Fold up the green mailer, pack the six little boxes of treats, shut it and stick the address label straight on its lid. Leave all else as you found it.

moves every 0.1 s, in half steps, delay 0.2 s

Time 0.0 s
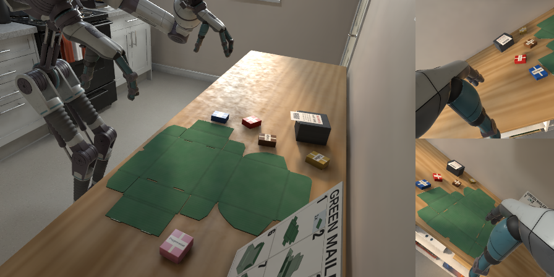C532 R438577438500600500597500476119t521487652i530630654m506630655e346436470 L511586579500600500403500524119t521513652i530370654m506370654e467589684

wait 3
R501502503
R503504506501498498500
R504508509504498497500
R504508509504498497500
R505510512504498497500
R507510516505498496500
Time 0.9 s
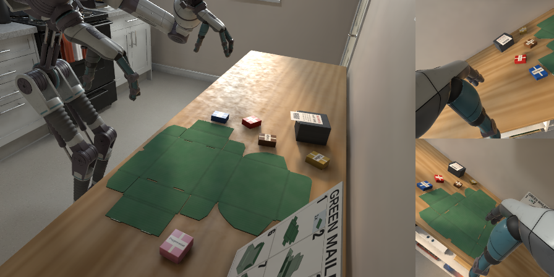C532 R439578440502600502597499477119t521487652i530630654m506630655e344438468 L511586579500600500403500524119t521513652i530370654m506370654e467589684

R509512516506498497500
R510512519506496497500
R513514523506496494500
R513514526507496492500
R513514526508494493500
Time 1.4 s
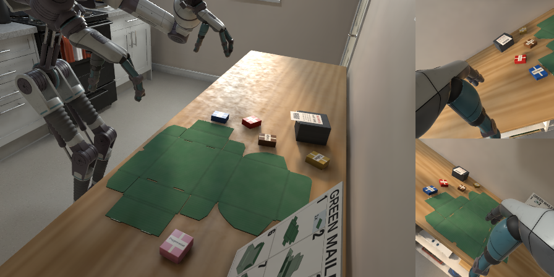C532 R443582446506600507598496480119t521487652i530630654m506630655e339444460 L511586579500600500403500524119t521513652i530370654m506370654e467589684

R514514528508494493500
R518512533509494491500
R521510537509494491500
R521510537508494490500
R519510531508494490500
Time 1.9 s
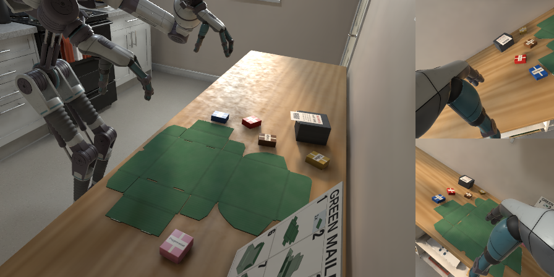C532 R447585454511598515598491484119t521487652i530630654m506630655e333455451 L511586579500600500403500524119t521513652i530370654m506370654e467589684

R518508517505496491500
R515508497499500493500e460570460
R513512484497502494500
R512516479496502495500e460582460
R513518480495502497500e466586463
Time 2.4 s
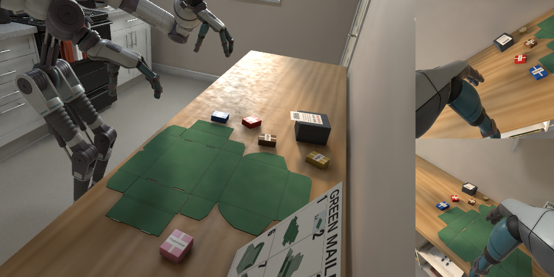C532 R452587456518597517598485486119t521487652i530630654m506630655e325472440 L511586579500600500403500524119t521513652i530370654m506370654e467589684

R516520484494500499500e469592465
R517522486494500499500e474594468
R518520492494500499500e480594471
R519522499495498502500e488596473
R521524503496496503500e496598475
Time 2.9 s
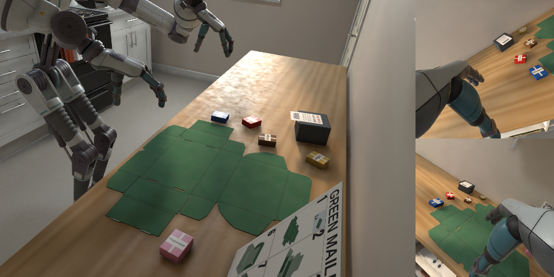C532 R456593452519598512598483487119t521487652i530630654m506630655e318495431 L511586579500600500403500524119t521513652i530370654m506370654e467589684

R526522507496494503500e503598479
R527522513496494503500e508596482
R528522520496492503500
R530516524497490501500
R529520530498490504500
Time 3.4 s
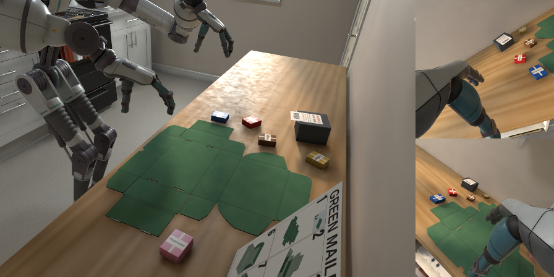C532 R462598455516598510599485493119t521487652i530630654m506630655e319521426 L511585579500600500403500524119t521513652i530370654m506370654e467589684

R533516536498488504500e532598495
R535512540498486504500
R537510545498484504500
R536508547498482504500e550578505
R534504551498482504500
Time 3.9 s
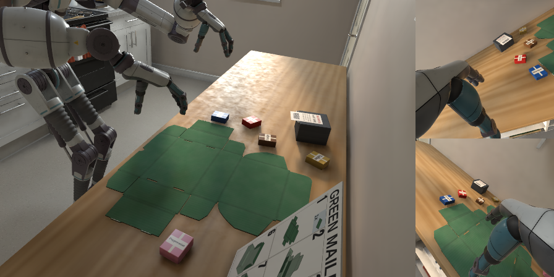C532 R471603464511599510599488505119t521486652i530630654m506630655e329547425 L511586579500600500403500524119t521513652i530370654m506370654e467589684

R533500552498482504500
R532500554498480504500
R532496554498478504500
R531494556498478504500e566558518
R528492557496478503500
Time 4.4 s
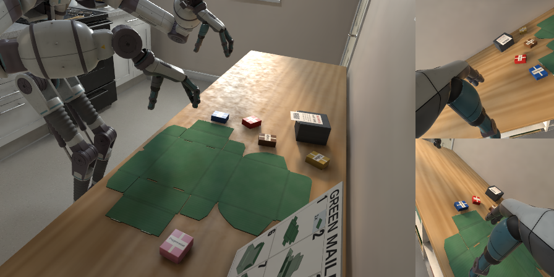C532 R480603480506599510596492525119t521486652i530630654m506630655e344564428 L511586579500600500403500524119t521513652i530370654m506370654e467589684

R526490556496478503500
R526486553496478503500e565540522
R524486552496478503500
R521484553496478503500e563534523
R519482549496478500500
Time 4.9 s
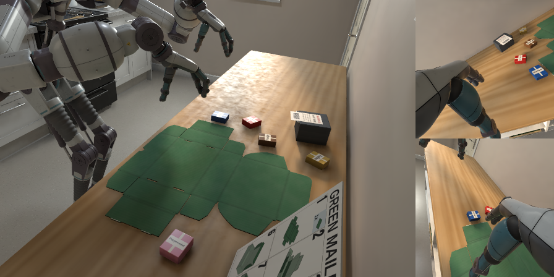C532 R486600493502600507590495543119t521486652i530630654m506630655e362575433 L511586579500600500403500524119t521513652i530370654m506370654e467589684

R517484548496480500500e555524524
R515482543497482501500
R514484542496482503500e551516523
R511484538496482500500
R510484535496484500500e541512520
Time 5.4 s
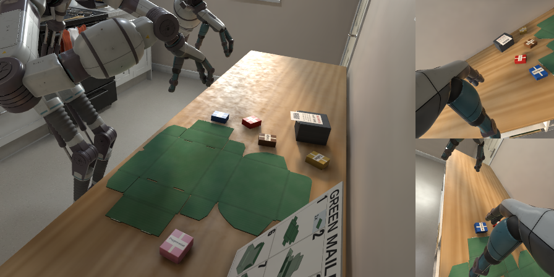C532 R491596505500600504580498559119t521486652i530630654m506630655e376581439 L511586579500600500403500524119t521513652i530370654m506370654e467589684

R509486530497486501500
R508486527497488501500
R505490523498490499500e526506514
R504490518498492499500
R504492514500494500500
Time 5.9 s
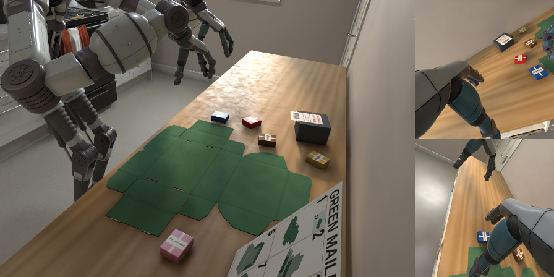C532 R493592513500600501572500569119t521486652i530630654m506630655e386583444 L511586579500600500403500524119t521513652i530370654m506370654e467589684

R502494508500496500500
R502498505
R501500503500498500500
hold
hold
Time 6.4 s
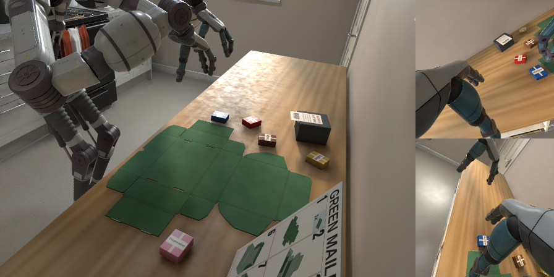C532 R494591515500600500570500572119t521486652i530630654m506630655e388583445 L511586579500600500403500524119t521513652i530370654m506370654e467589684

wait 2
B501496499
B503492498
B505487496
B507483495
B508479494
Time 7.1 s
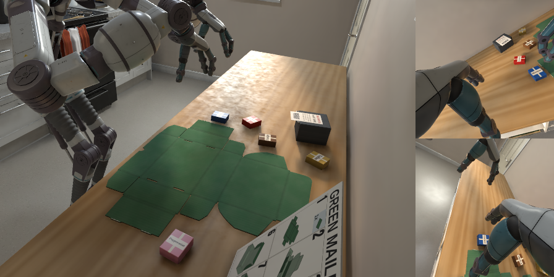C532 R493591512500600500570500571119t521486652i530630654m506630655e388583441 L511586575500600500403500525119t521514652i530370654m506370654e468589680

R499500497 B509475493
B511472492
B512469491
B512467490
B513465489
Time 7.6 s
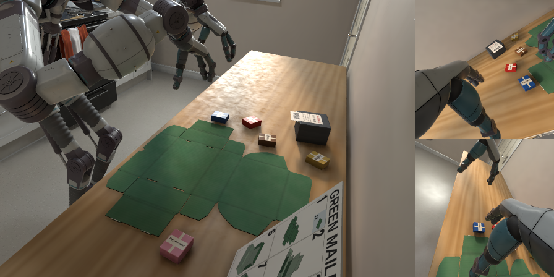C532 R492591493500600500572500570119t521486652i530630654m506630655e385583426 L512586556500600500404500528119t521513652i530370654m506370654e472589662

B514463489
B514462489
B514461489
B514462489
B514462489
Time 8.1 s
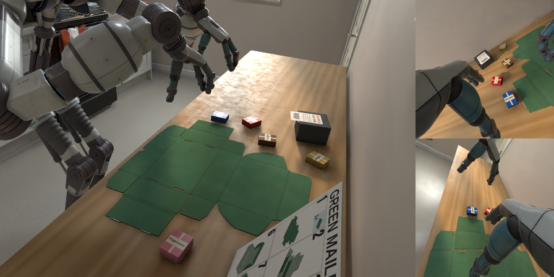C532 R490591465500600500575500566119t521486652i530630654m506630655e380583403 L512586528500600500405500532119t521513652i530370654m506370654e476589635

B514464489
B514465490
B513467490
B511470491
B510473492
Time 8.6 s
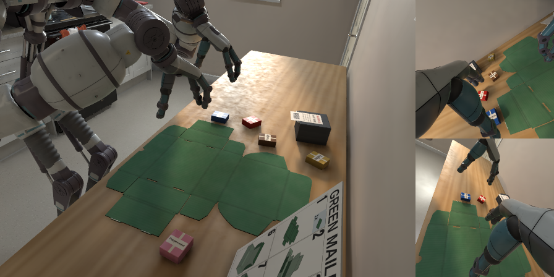C532 R487591439500600500577500564119t521486652i530630654m506630655e374583381 L512586500500600500406500535119t521513652i530370654m506370654e480589609

B509477493
B507480494
B506484496
B504489497
B503494498
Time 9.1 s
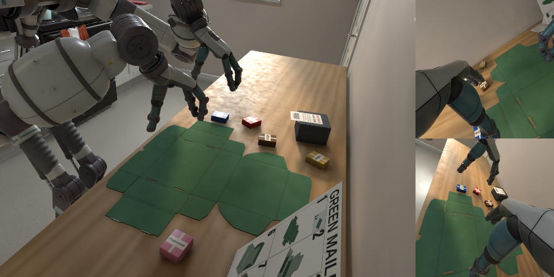C532 R484591422500600501579500562119t521486652i530630654m506630655e370583367 L510586483500600500407500537119t521513652i530370654m506370654e481589593

hold
hold
hold
hold
hold
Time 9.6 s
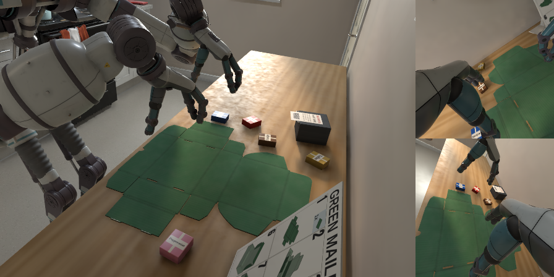C532 R484591421500600500579500561119t521486652i530630654m506630655e370583366 L510586482500600500407500538119t521513652i530370654m506370654e482589591

hold
Li498500500m500510500
Li496500500m500537493
Li493500499m501564468
Li494500499m502559450
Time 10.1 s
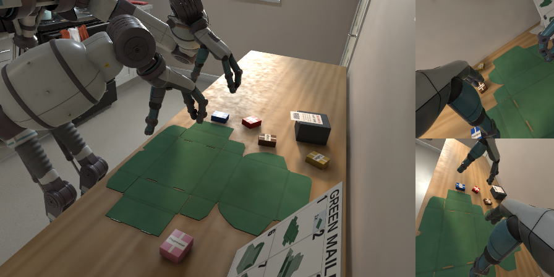C532 R484591420500600500579500561119t521486652i530630654m506630655e370583366 L510586481500600500407500538115t521514652i528371654m506386653e482589591

Lm503532450
hold
Lm501502490
Lm500501497
hold
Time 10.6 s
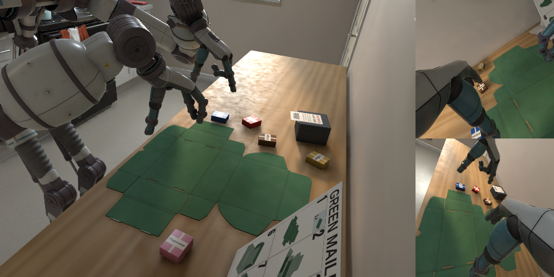C532 R484591420500600500579500561119t521486652i530630654m506630655e370583366 L510586481500600500407500538085t521514652i522371653m508446594e482589591

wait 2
R503522504500496500500t500501500i500499500m500499500 L472508496t500499500i499508502
R505542507500492500500t500504501i500496501m500495500 L446518491t500495501i499512502
R503554511500490500500t500507501i500493501m500492500 L434524487t500493501i500513501e501498503
R504550509500490500500t500510501i500491501m500490500 L436522488t500491501i500511500e510482508
R505550512500490500500t500511500i500490500m500490500 L440524490t500490500i500510500e512474511
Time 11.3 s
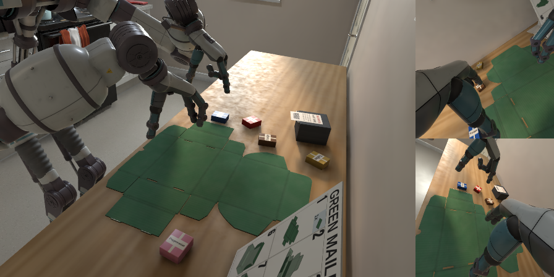C532 R485597422500600500577500564117t521489653i530627654m506627654e369586367 L503588480500600500407500538077t522510653i521381655m508446593e481590591

R505552512500490500500t500510500i500490500m500489500 L440530490t500489500i500510499e507488504
R504550509500490500500t500510500i500490500m500489500 L441530491t500489500i501511493
R502554508500490500500t500510500i500490500m500489500 L442536489t500490500i502510488
R503550511500490500500t500505500i500497500m500495500 L445536488t500491497i502509484
R505550512500492500500t500504500i500497500m500496500 L446538491t501490491i502508488
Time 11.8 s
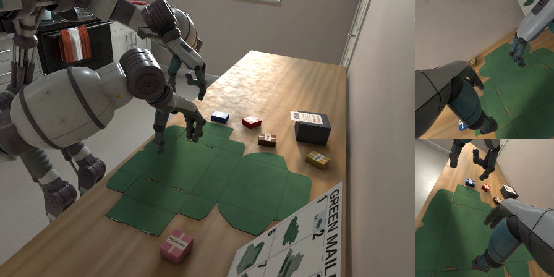C532 R486611424500600501570500571083t522506653i530609655m506610654e369592370 L487596477500600500407500538050t522494653i522400650m508446593e481590590

R505550512500492500500m500499500 L448542492t502489484i502509494e487526491
R504550509498490499500t500513500i500491500m500495500 L448546490t502491483i502509498
R504548509498490499500t500501500i500499500m500499500 L454548488t501491489i501503499
R504546509500490500500t500504500i500497500m500498500 L457552490t500491496i500503500
R503528506t500496500i500502500m500501500 L459554491t500498502i500502500
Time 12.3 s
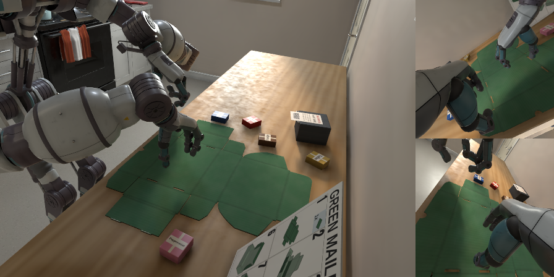C532 R487625427500600500563500578064t522517653i530601655m506602655e369597373 L471608474500600500407500538025t524476634i526415635m508446593e477598587

R501510503t500497500 L462556490t500497502i501508498m500500497
L466560491t500503499i500501500m501500500e480526503
L473558492t500499498i500498501m500500501
L484536496t500496498
Lt500494498i500504498m500500499
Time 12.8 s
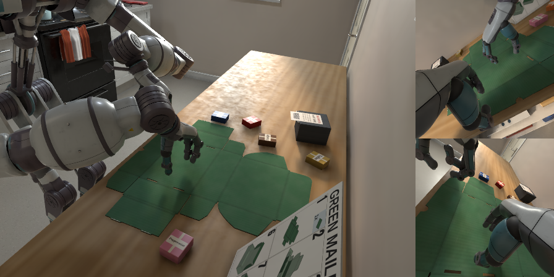C532 R487629428500600500561500579069t521513653i530603655m506603655e370598374 L462622472500600500407500538019t524472634i526419634m509446592e471606586

L500500500t500499500i499500500m500499500
Lt500499500i500501500m500500501
R500502500 L500502500i500497501m500500501
R500508500 L503510499499500497500
R500514500 L503520499498500495500
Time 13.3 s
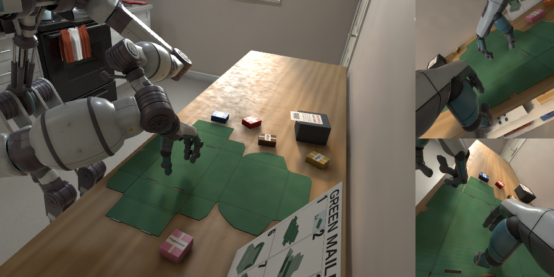C532 R487629428500600500561500579070t521513653i530603655m506603655e370598374 L461625471500600500407500538015t524467633i526418635m508446593e471607586

R500516500 L503526499497500494500
R500514500 L501526498497500494500
R499514502 L501524498497500494500
R500512500 L501526498497500494500
R500510500 L501526498497500494500e495502513
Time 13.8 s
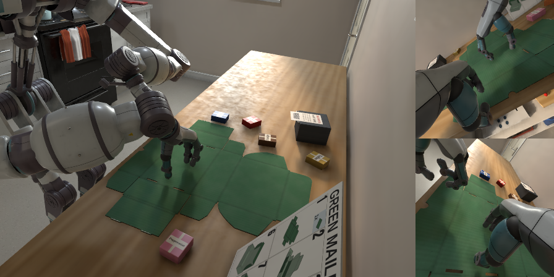C532 R487633428500600500561500579070t521513653i530603655m506603655e369599375 L462631471505600498408506538016t524467633i526416635m509446593e468609589

R500508500 L501524498497500494500
L503514499
R500508500
Ri500501499 L502500501
hold
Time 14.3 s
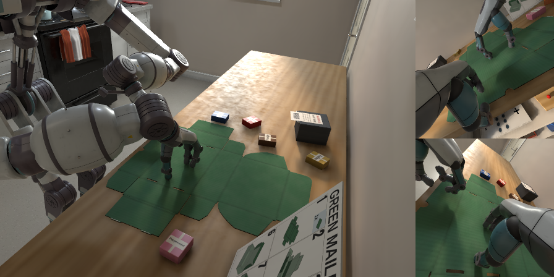C532 R487634428500600500561500579070t521513653i530602655m506603654e369600375 L462636471509599496408510538016t524467633i526416635m509446593e467609591

hold
hold
Ri500500501 L503500499
hold
L503500499
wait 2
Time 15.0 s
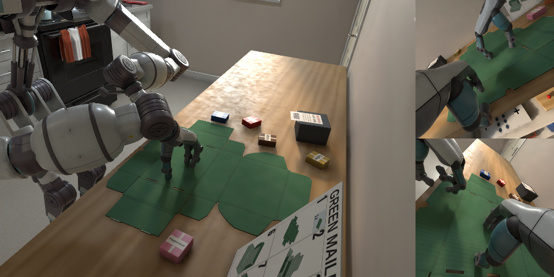C532 R488634428500600500561500579070t521512653i530603655m506603654e369600375 L463636471509599496408510538016t524467633i526416635m509446593e467609591

L503504499
L503508499
Rm499501501 L501510498
L501510498
L501510498
Ri500500499 L500508500
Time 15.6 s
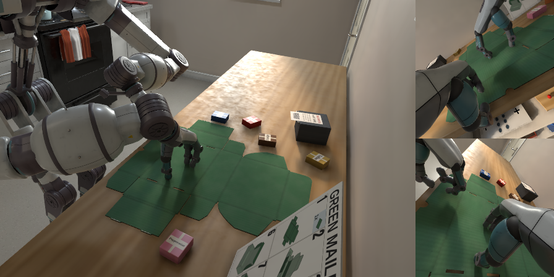C532 R488634428500600500561500579070t521512653i530603655m506603655e369600375 L463638471509599496408510537016t524467633i526416635m509446593e466610591

Rt500501500 L503506499
Rm500502500 L506502497
L509500496
Ri500500501 L509500496
L509502496
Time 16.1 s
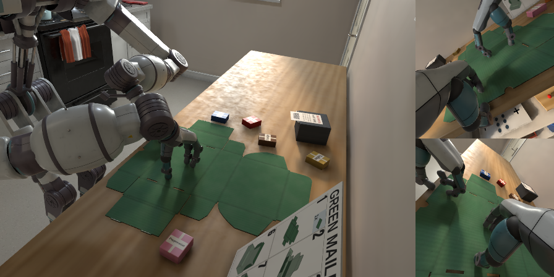C532 R487634428500600500561500579070t521513653i530603654m506603654e369600375 L464639470509599496408510538016t524467633i526416635m509446593e466610592

L511502497
L512500495
L512500495
Lt500499500
Rm500500501
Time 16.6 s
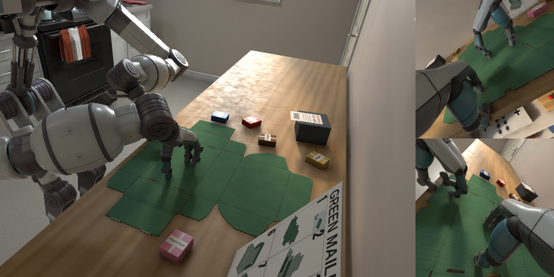C532 R488634428500600500561500579070t521513653i529603655m506604654e369600375 L465639469509599496408510538017t524468634i526416635m509446593e467610591

hold
Rt501500500m500499500
Ri501500499
R498512499 L500502500t501498499
L497502501
R498514499t501500500 L497504501
R498516499i499500501 L500506500t500499500
